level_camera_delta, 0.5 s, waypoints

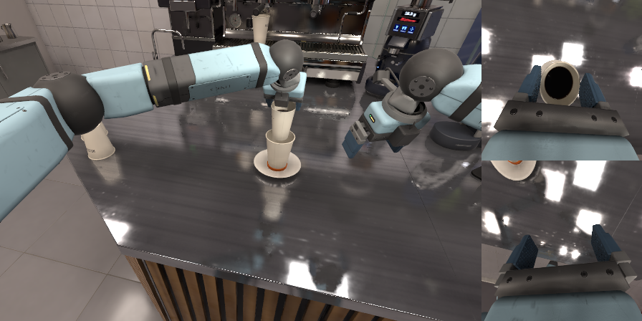R 276 298 430, -6 95 31, 98 0 19, 94. L 118 290 630, 17 78 60, 96 0 -27, 65. Camera 518, 0 62 79, 100 0 0

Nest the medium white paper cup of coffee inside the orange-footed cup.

R500500500 L500564498500501500499
